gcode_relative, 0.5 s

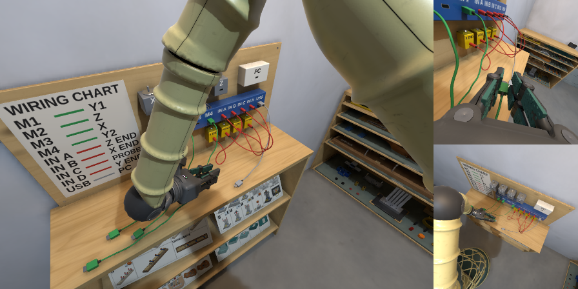R 632 -117 919, 24 -89 -39, -96 -26 2, 19. Camera 277 96 1387, 64 -42 -64, -55 -84 1

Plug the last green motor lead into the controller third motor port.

G91 G1 X17.5 Y-38.1 Z35.7 A1.6 B0.0 C17.0 S0.0
